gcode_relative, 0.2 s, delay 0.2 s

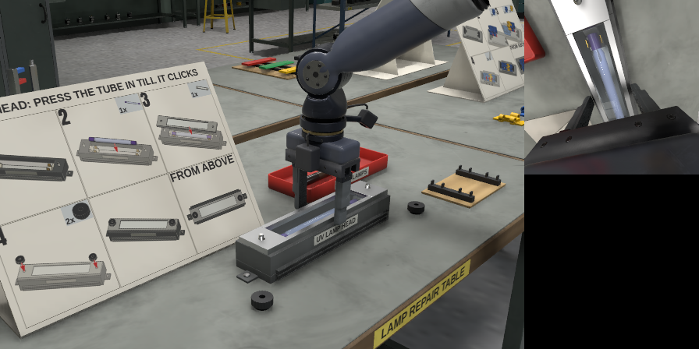R 518 -179 907, 0 0 -100, -76 65 0, 71. Base. Camera 548 700 1316, 7 -93 -37, -100 -7 0

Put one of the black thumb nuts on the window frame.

G91 G1 X-1.2 Y-0.2 Z15.1 A0.0 B0.0 C0.0 S69.6
